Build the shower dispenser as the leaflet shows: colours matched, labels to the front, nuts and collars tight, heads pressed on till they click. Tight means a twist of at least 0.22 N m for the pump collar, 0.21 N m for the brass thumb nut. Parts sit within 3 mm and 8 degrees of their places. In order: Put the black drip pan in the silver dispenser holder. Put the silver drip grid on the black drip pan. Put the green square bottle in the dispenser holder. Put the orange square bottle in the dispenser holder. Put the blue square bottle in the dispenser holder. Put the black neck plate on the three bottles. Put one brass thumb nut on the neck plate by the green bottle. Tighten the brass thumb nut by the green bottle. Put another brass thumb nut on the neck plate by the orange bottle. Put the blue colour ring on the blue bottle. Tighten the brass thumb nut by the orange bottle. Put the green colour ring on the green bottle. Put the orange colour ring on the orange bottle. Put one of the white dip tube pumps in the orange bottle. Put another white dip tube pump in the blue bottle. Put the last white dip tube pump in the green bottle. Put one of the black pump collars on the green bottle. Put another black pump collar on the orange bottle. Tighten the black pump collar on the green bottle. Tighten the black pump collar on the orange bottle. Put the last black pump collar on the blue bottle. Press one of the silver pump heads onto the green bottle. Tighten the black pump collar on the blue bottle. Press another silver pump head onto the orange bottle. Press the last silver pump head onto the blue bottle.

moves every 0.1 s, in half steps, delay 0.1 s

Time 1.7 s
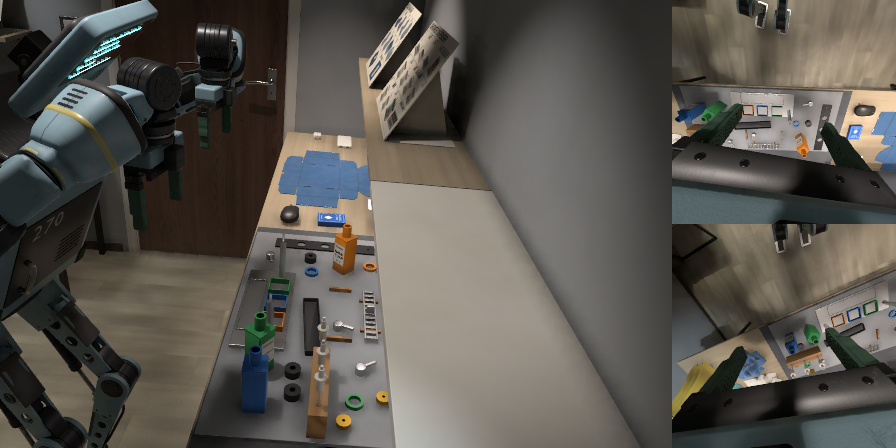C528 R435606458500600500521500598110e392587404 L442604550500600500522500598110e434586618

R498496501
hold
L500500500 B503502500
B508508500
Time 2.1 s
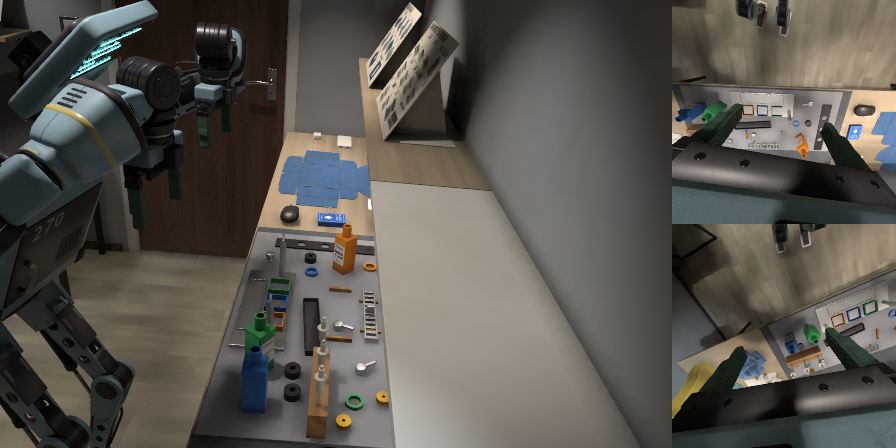C528 R435606458500600500521500598110e393586404 L442604550500600500522500598110e434586618

B515514500
B522520500
B528525500
B532529500
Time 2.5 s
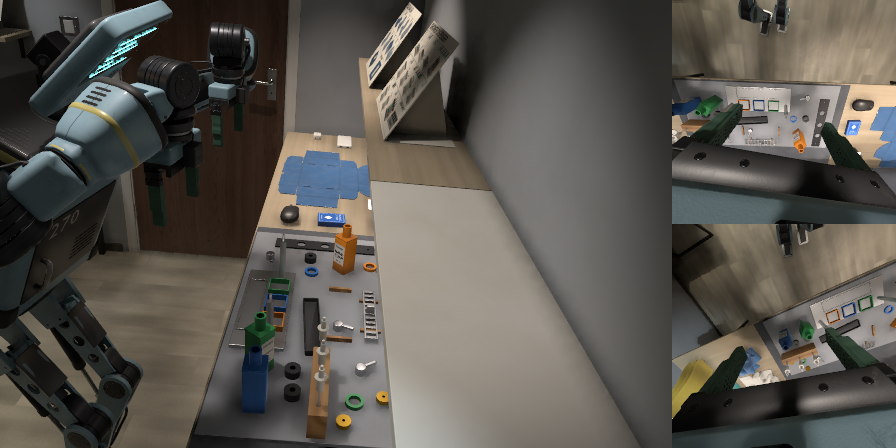C528 R445606465500600500521500598110e403586410 L452604556500600500522500598110e444586624

B536532500
B537534500
B538535500
B537534500
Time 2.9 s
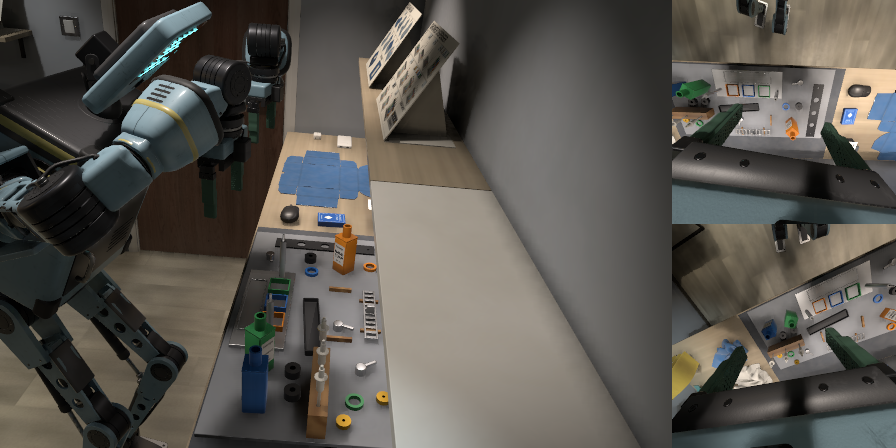C528 R465606476500600500521500598110e422586421 L472604568500600500522500598110e464586635

B535531500
B531528500
B526524500
B521520500
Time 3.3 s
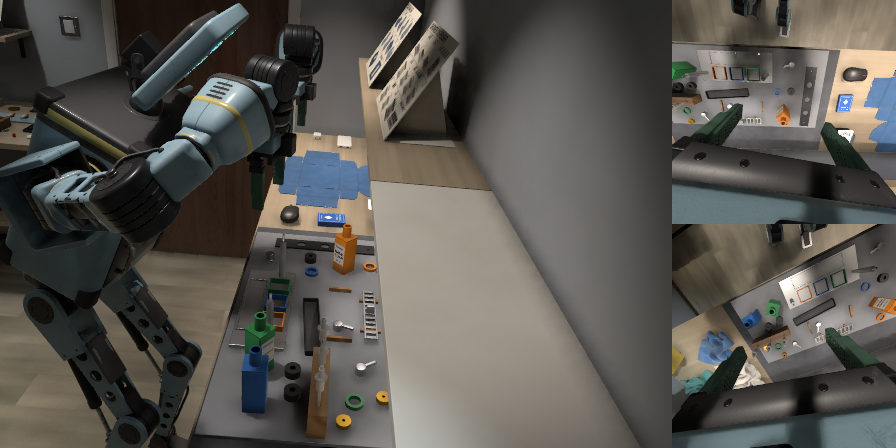C528 R482606485500600500521500598110e439586430 L489604577500600500522500598110e480586644

B515514500
B508507500
hold
hold
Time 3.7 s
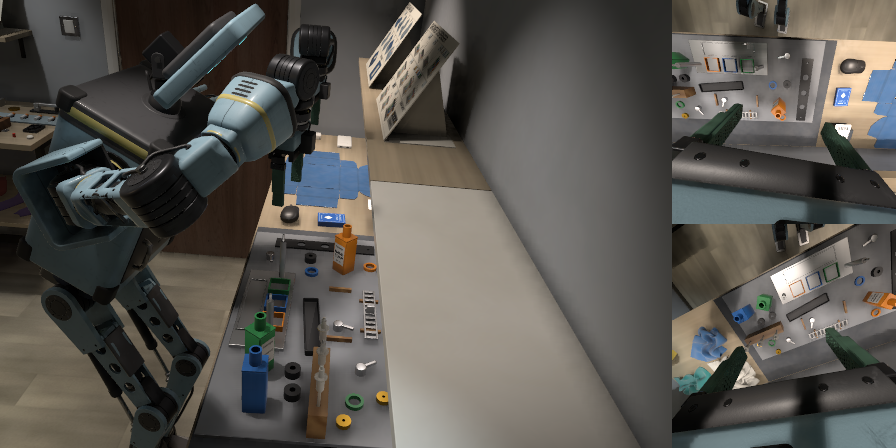C528 R487606488500600500521500598110e444586433 L494604580500600500522500598110e485586647

hold
hold
hold
hold
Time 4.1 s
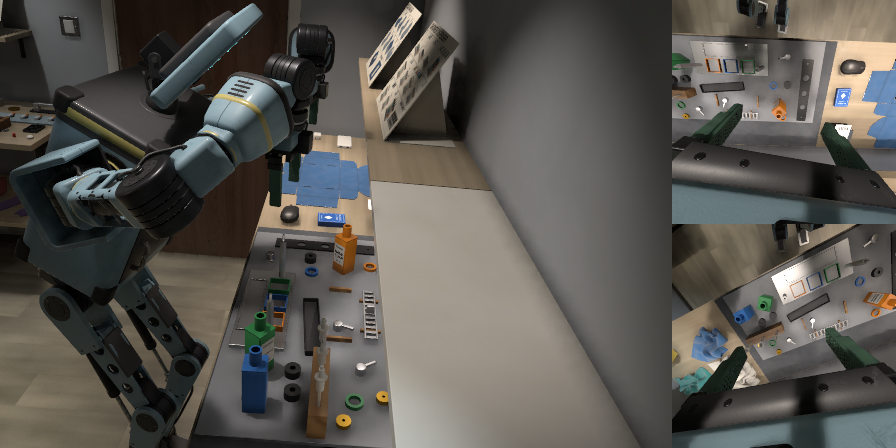C528 R486606488500600500521500598110e444586433 L493604580500600500522500598110e485586647

hold
R501516506500506500500e497496499
R504534514500514500496e491490496
R507552519500522500500e488486496
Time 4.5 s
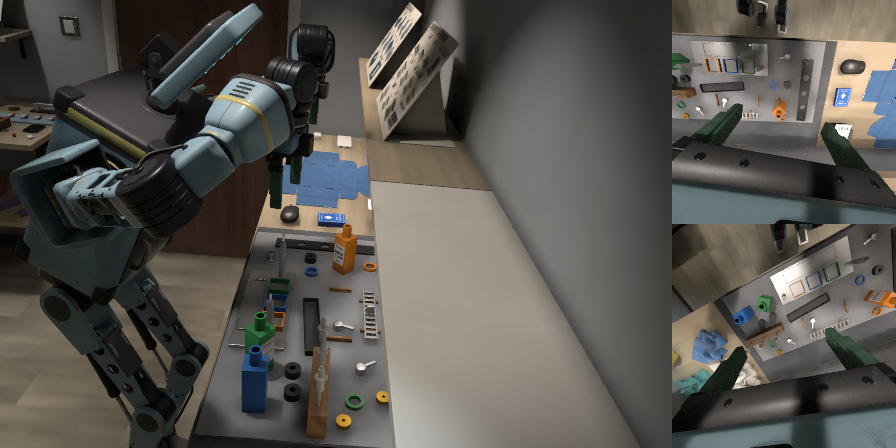C528 R487609489500600500526500597110e443585433 L493604580500600500522500598110e485586647

R509564522500528500475e493488500
R510576527500532500500e504502502
R510584531502534499472e515518505
R513586532502536499500
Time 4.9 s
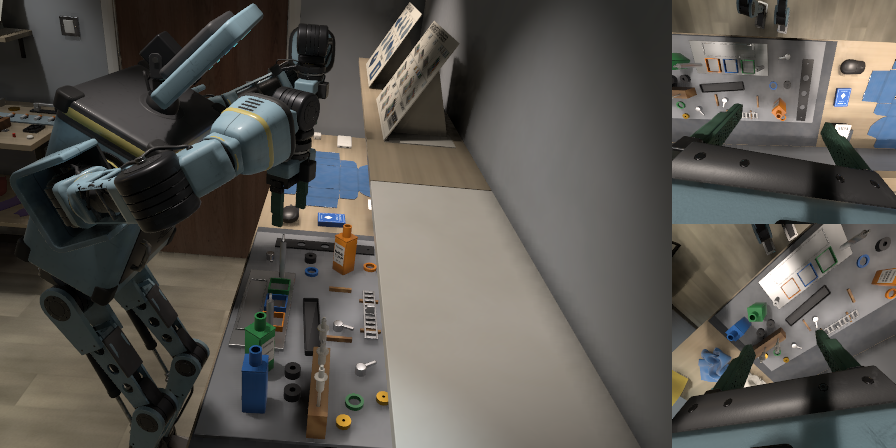C528 R489626495500600499548500588071e444586434 L493604580500600500522500598110e485586647

R512586530500536500472
R512586530500536500500
R512586530500536500474
R511586533502536499500e526528519
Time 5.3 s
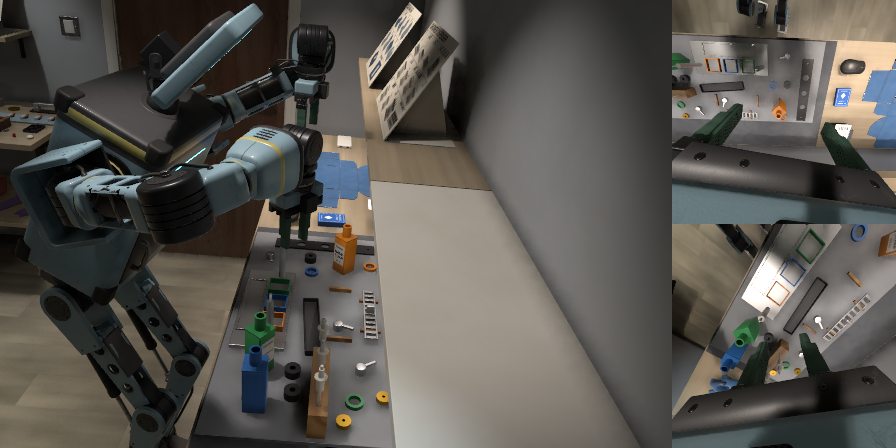C528 R492645502500600499571501571029e450593437 L493604580500600500522500598110e485586647

R511586533502536499493e525526522
R512586530500534500500
R512586530500536500500
R512584530502536499500
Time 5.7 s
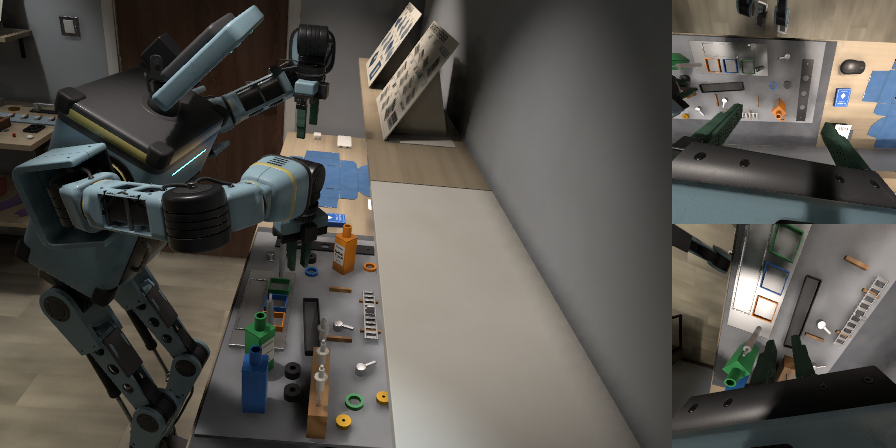C528 R495664509500600500587500549022e456600442 L493604580500600500522500598110e485586647

R512586530500536500500
R512584530500536500500
R510582531499534498500
R510576527499530498500e518536533
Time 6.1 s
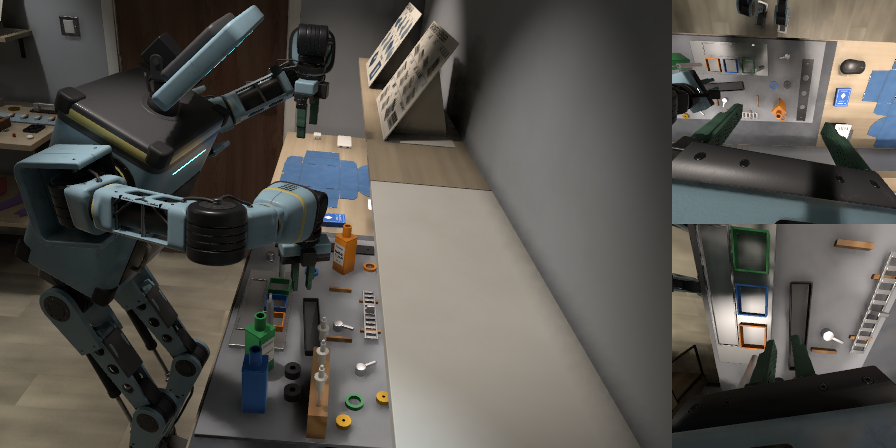C528 R497683515500600499597501523022e462610449 L493604580500600500522500598110e485586647

R509564522502526499500e514530529
R508546516502520499500
R502534511500514500500
R501516506
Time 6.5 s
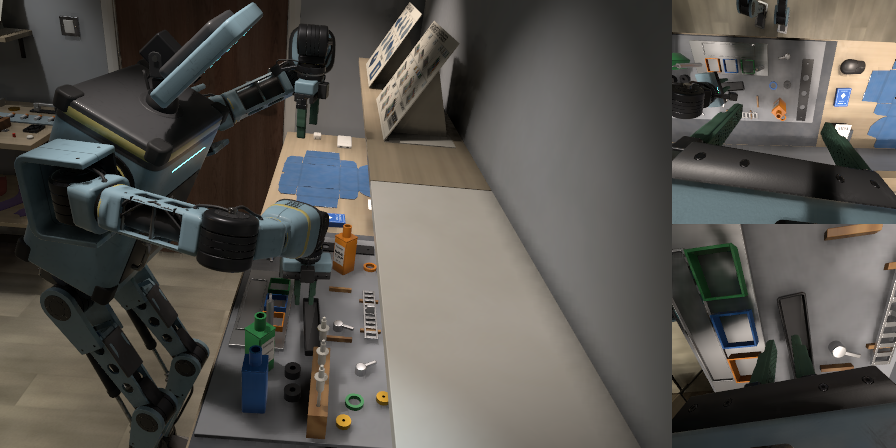C528 R499694519500600500600500507022e465616454 L493604580500600500522500598110e485586647

hold
hold
hold
R503514501
R504530502
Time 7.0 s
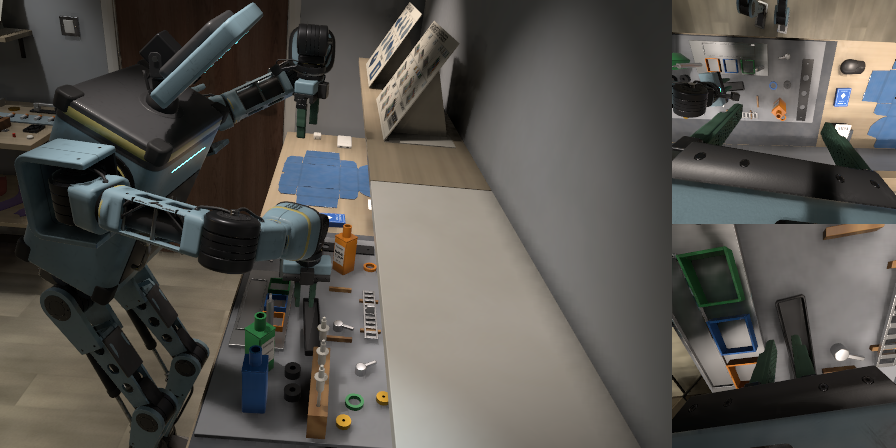C528 R499695520500600500600500507022e465617455 L493604580500600500522500598110e485586647

R501532502500498500500
R500522500
R500512500
R500504500
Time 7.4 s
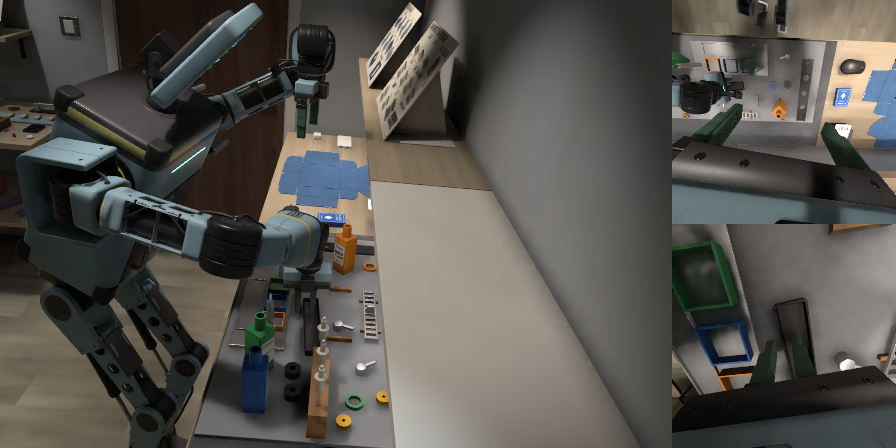C528 R499701520500600500600500508022e465620456 L493604580500600500522500598110e485586647

hold
R500500500500500500478
hold
hold
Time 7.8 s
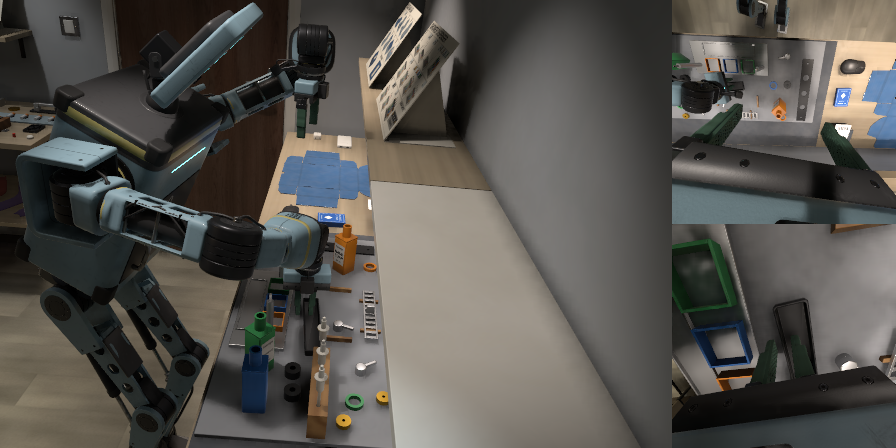C528 R499701520500600500600500508006e465620456 L493604580500600500522500598110e485586647

hold
hold
hold
hold
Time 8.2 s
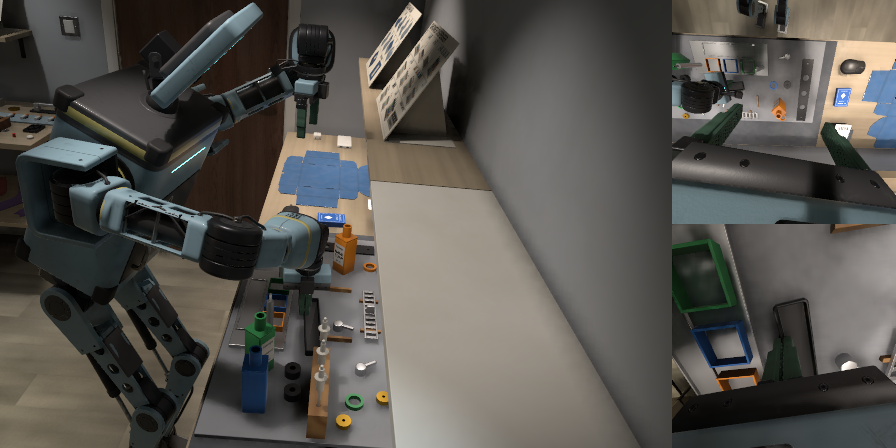C528 R499701520500600500600500508002e465620456 L493604580500600500522500598110e485586647

R500482500
R498462501 L502504499
R490454506 L504518491e498498501
R479458515 L509536480499498498497e497494499
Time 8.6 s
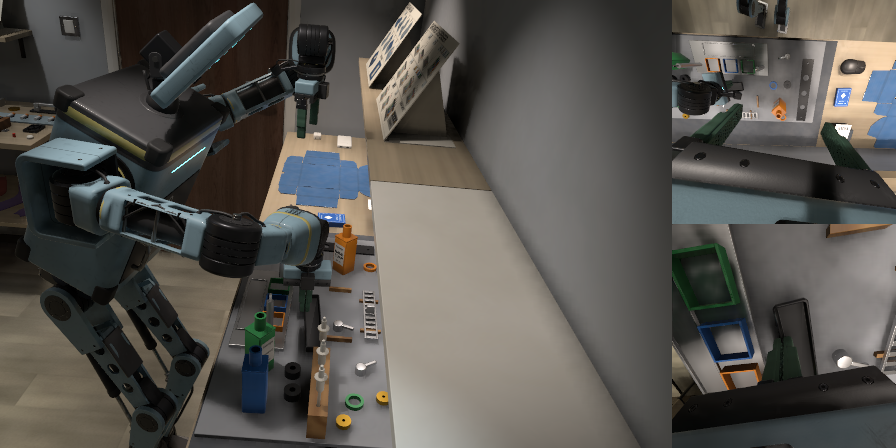C528 R499696520500600500600500508002e465616455 L494605579500600500522500598110e485586647

R466466526 L514556470e496490498
R453474534 L518574461501496497482e498484489
R435484543500502500500 L522586456501496497500e511500479
R424490548 L524588452500496496479e524522474
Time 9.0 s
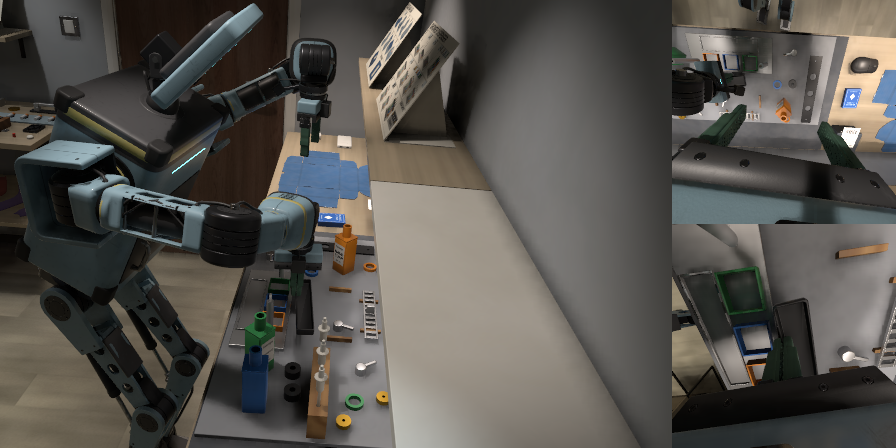C528 R490689527500600500600500507002e466612457 L497619572502600501519499598089e485584645

R418500542500504500500 L528594450498496497500e529534468
R419502532500508500500 L529592452498496497479e529534463
R423506520501512502500 L529594452498496497500e528536461
R433510509501512502500 L529592449499498494479
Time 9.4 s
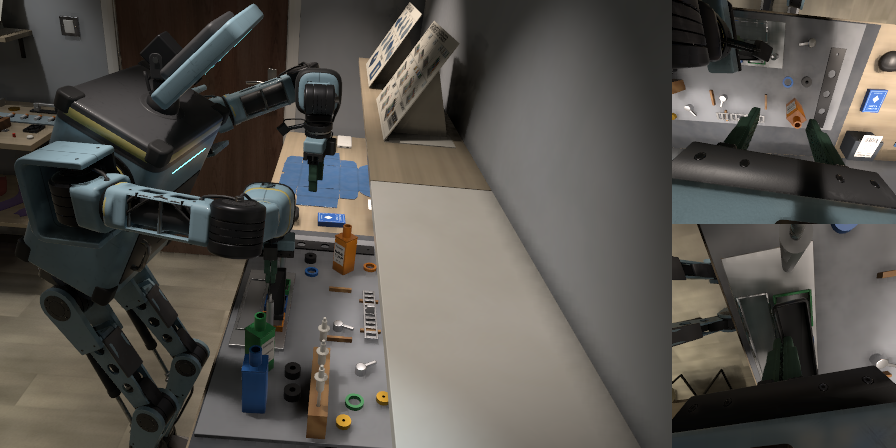C528 R472689535501600500600499503002e467612461 L503639561504600500516499599054e492591636

R450516503499508503500 L530594450500498496500
R469514503500504500500e503504508 L530592450498496497488
R484510501500502500500e501500506 L530594450498494497500
L529592449498494497500
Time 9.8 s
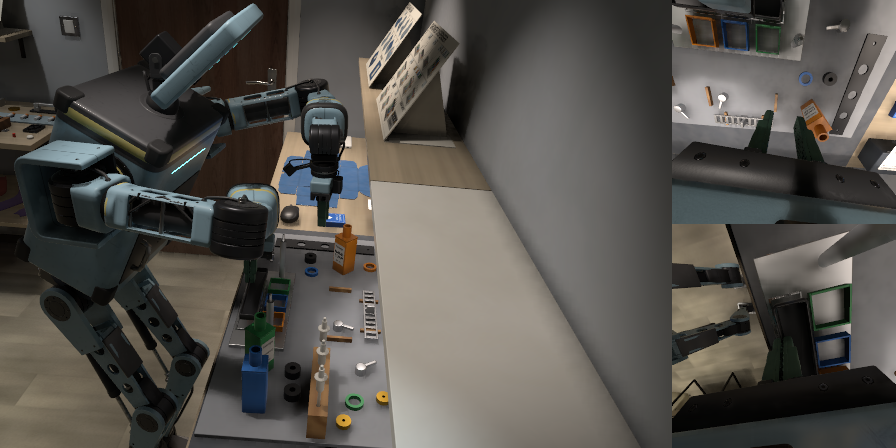C528 R463692536500600500600500497002e468614462 L510660551507600500514499599028e497601625

R500500500 L529590444498494497500
L529586444499494494500
L533580444499494494500e508542436
L542568446498494497500e503538437
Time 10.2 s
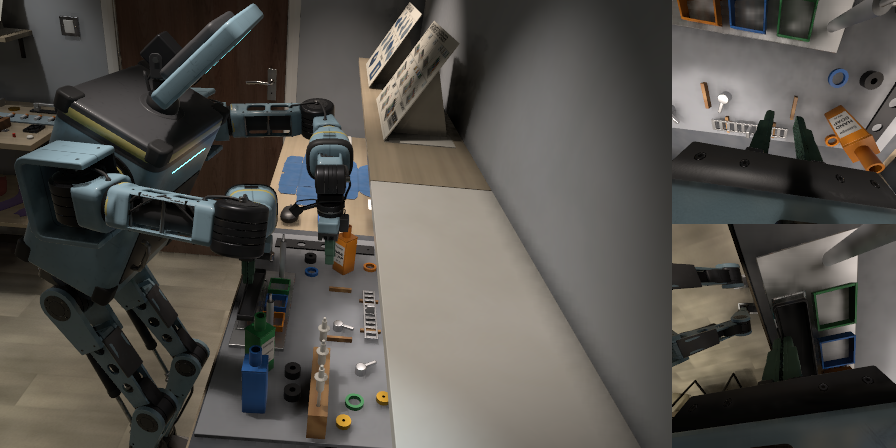C528 R463692536500600500600500497002e468614462 L516679539510600500510499600028e499612612

L556550446498494497500e499534434
L569534448498494497500e495530432
L573522455498494497500e492526434
L571514463500496496500
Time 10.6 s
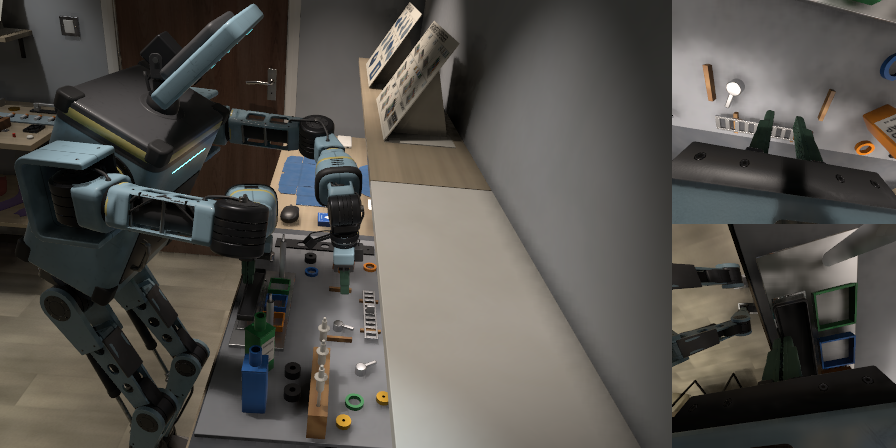C528 R463692536500600500600500497002e468614463 L529689527512599500505500600028e498619597

L558508471500496496500
L541506482
L521502492
hold
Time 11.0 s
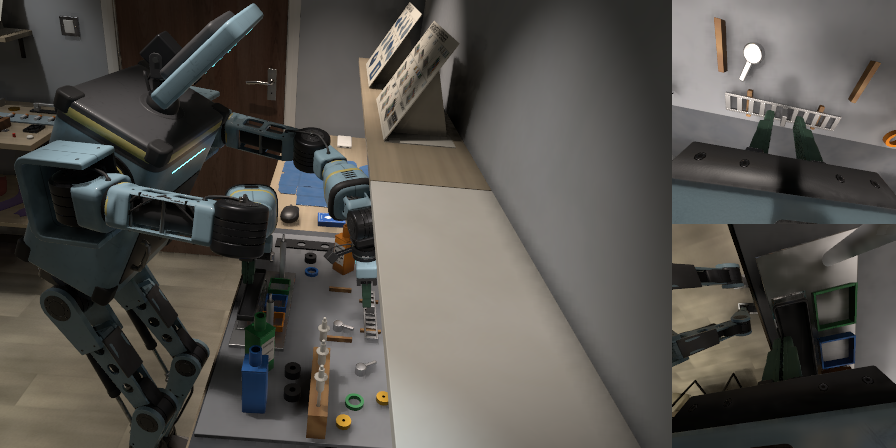C528 R463692536500600500600500497002e468614463 L540691522514599500503500600028e496622588

hold
hold
R502504499498500497500 L502500499
R502508499497498492500
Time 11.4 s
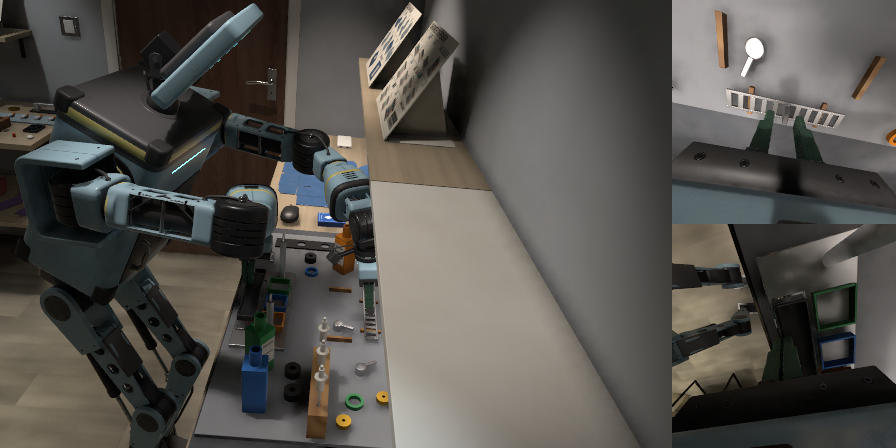C528 R463692536500600500600500497002e468614463 L540691522514599500503500600028e496622588

R502510499497498492500
R502510499497500492500
R500508500497500492500
R500508500499500494500
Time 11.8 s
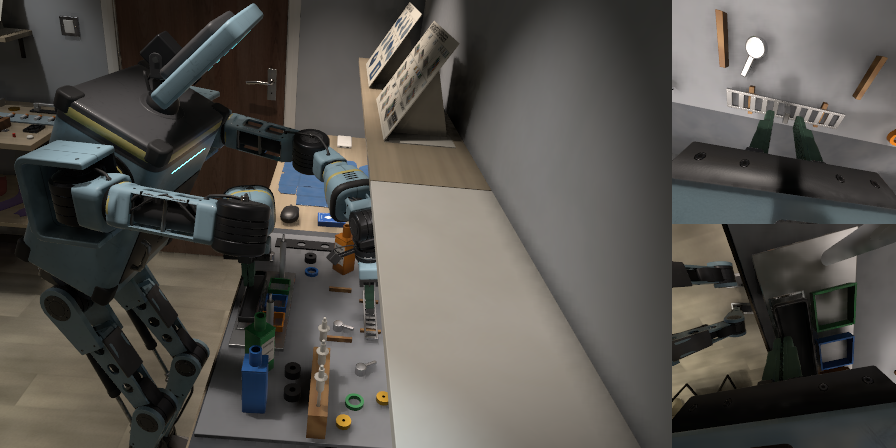C528 R463695536506600498600494497002e469614465 L540691522514599500503500600028e496622588

R500508500500500496500
R500508500
R500508500
R498508501
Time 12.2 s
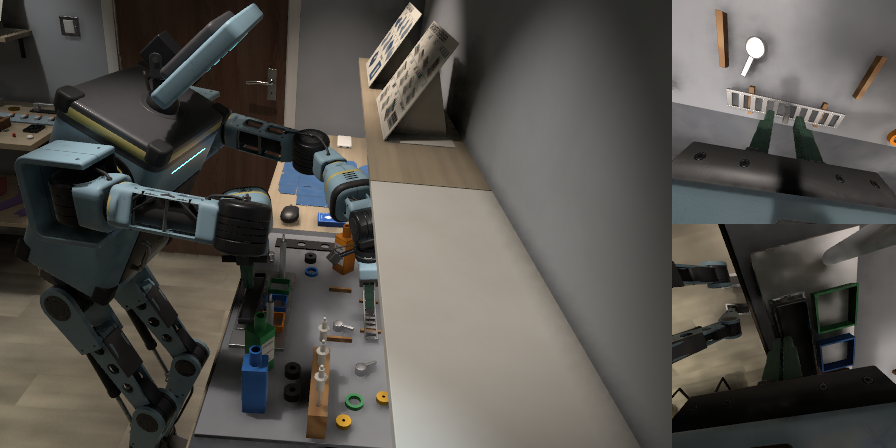C528 R463696536509600497600491498002e469615465 L540691522514599500503500600028e496622588

R497506502
R496502505
R498500504500500504500
R499500503504500510500
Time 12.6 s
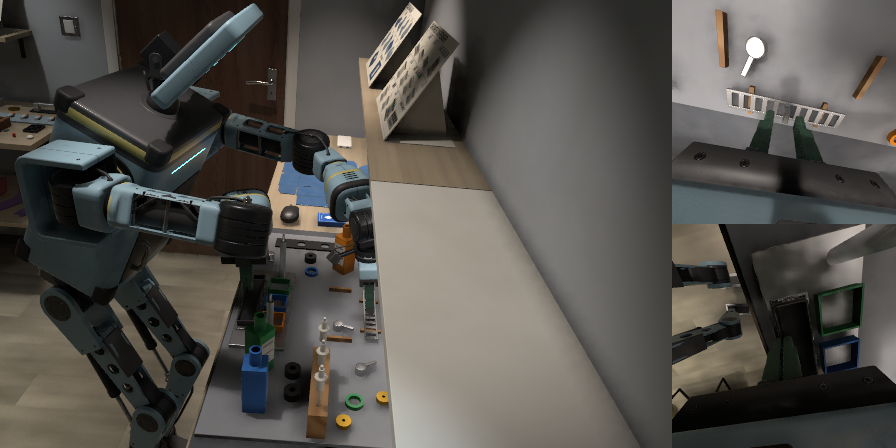C528 R462697537509600497600491498002e469616466 L540691522514599500503500600028e496622588

R500504500503500512500
R500504500502500511500
R500504500501500506500
R501504497
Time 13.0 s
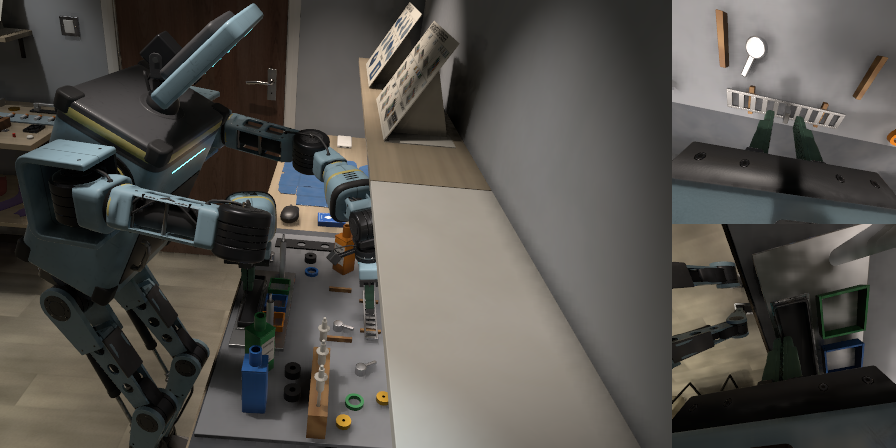C528 R463698537501600499600499497002e468617464 L540691522514599500503500600028e496622588

R501504497
hold
hold
R500500500500500500514
R502500499500500500513
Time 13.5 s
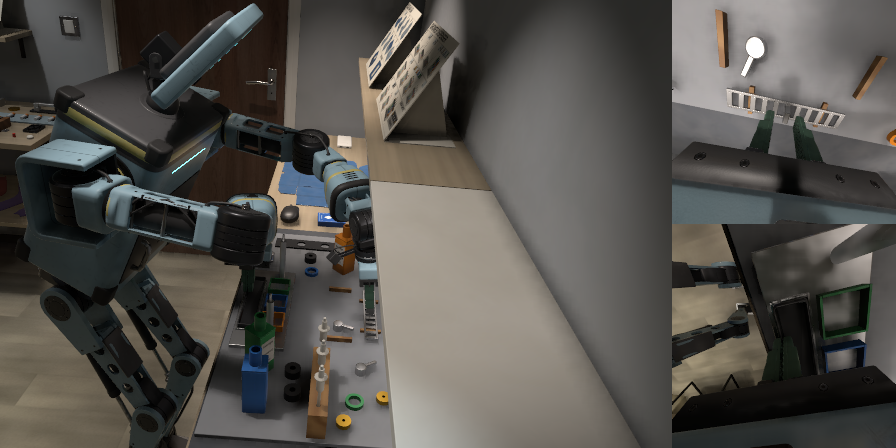C528 R463699536500600500600500498002e468618464 L540691522514599500503500600028e496622588

hold
R500500500
R500496500
R498480501 L504498502499500491500
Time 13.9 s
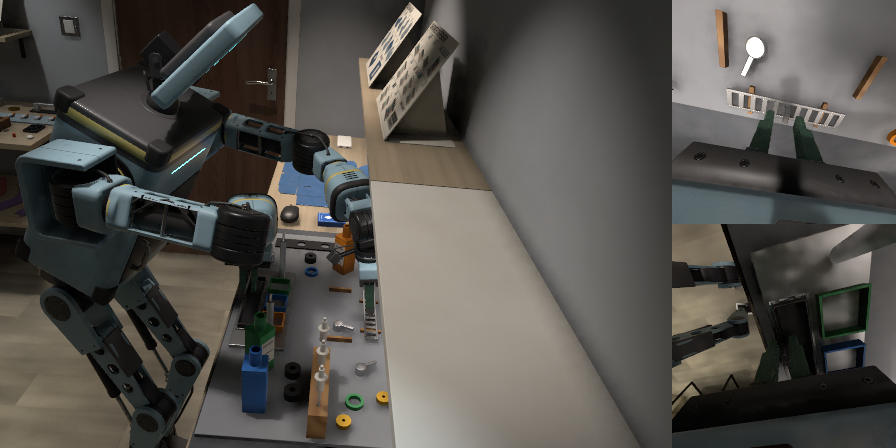C528 R463699536500600500600500498015e468618463 L540691522514599500503500600028e496622588

R499460498 L507494503499500484500
R502444492 L509492504498500482500
R506434482500498500508e490452476 L507496503499500484500
R510432463e480448453 L504498502
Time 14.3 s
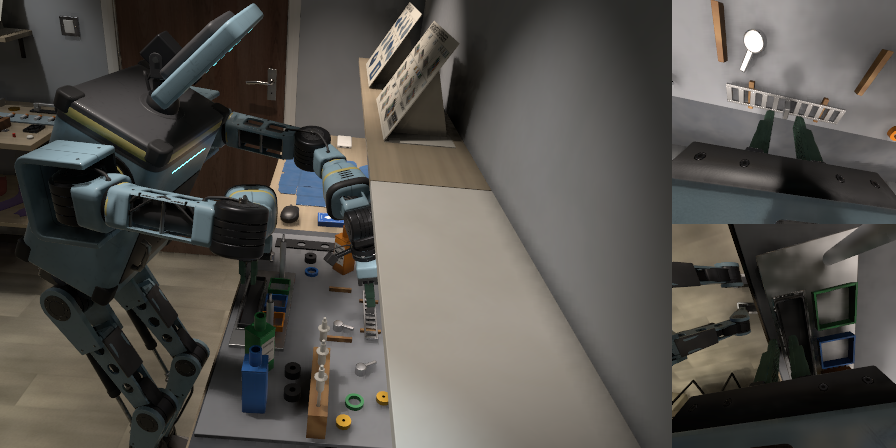C528 R463689535501600500600499498015e467610460 L542690522525597499503500600028e497620592

R513436442500496500516
R516442424500494500500
R522444414500494500511
R523450408498494501500
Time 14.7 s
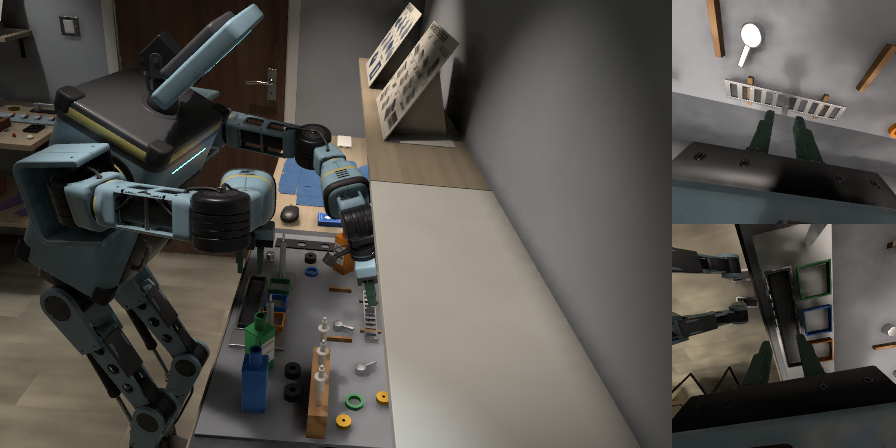C528 R466675521501600500600499501042e457602443 L542690522527596499503500600028e497620592

R523454408498492501500
R525460404498492501500e431484423
R526468401500494500500e428492429
R525482400500496500500e429500436
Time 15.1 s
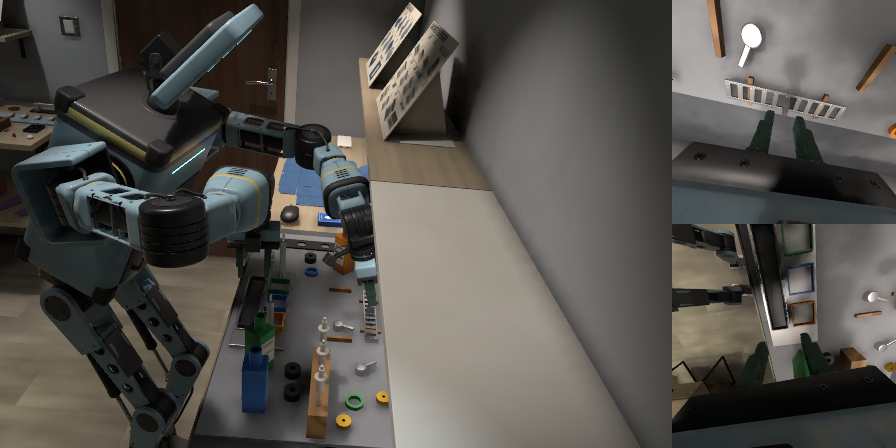C528 R471665500501600500600499507046e442599426 L542690523527596499503500600028e497619592

R522496399498496501505
R521502409498496501500
R517508421500496500500
R512510440500498500497
